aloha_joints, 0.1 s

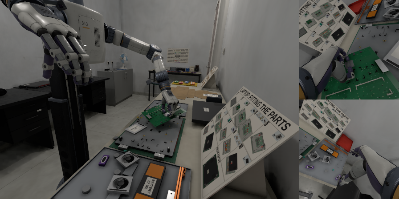R joints -4 146 -33 128 32 0 101, 414 -427 330, 0 0 -100, 100 0 0, 96, tips 15 -12 123, 21 106 124, 4 106 125, -13 107 122, -28 104 102. L joints 68 35 -103 94 48 -34 42, 537 66 59, -7 -5 -100, -78 62 2, 12, tips 17 -28 107, 18 -66 110, 6 -45 63, -10 -43 56, -22 -42 51. Torso joints 813. Base. Camera 693 -665 380, -32 90 -30, 94 34 3
[1.194, 0.618, -1.803, 1.632, 0.837, -0.589, 0.733, 0.13, 0.017, -0.028, 0.107, 0.018, -0.066, 0.110, 0.006, -0.045, 0.063, -0.010, -0.043, 0.056, -0.022, -0.042, 0.051, -0.071, 2.541, -0.581, 2.238, 0.565, 0.006, 1.767, 1.00, 0.015, -0.012, 0.123, 0.021, 0.106, 0.124, 0.004, 0.106, 0.125, -0.013, 0.107, 0.122, -0.028, 0.104, 0.102, 0.813, 0.000, 0.000, 0.000]

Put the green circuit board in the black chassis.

[1.127, 0.576, -1.722, 1.626, 0.692, -0.713, 0.934, 0.00, 0.018, -0.044, 0.098, 0.020, -0.050, 0.101, 0.006, -0.045, 0.063, -0.010, -0.043, 0.056, -0.022, -0.042, 0.051, -0.070, 2.541, -0.582, 2.239, 0.565, 0.006, 1.766, 1.00, 0.015, -0.012, 0.123, 0.021, 0.106, 0.124, 0.004, 0.106, 0.125, -0.013, 0.107, 0.122, -0.028, 0.104, 0.102, 0.813, 0.000, 0.000, 0.000]
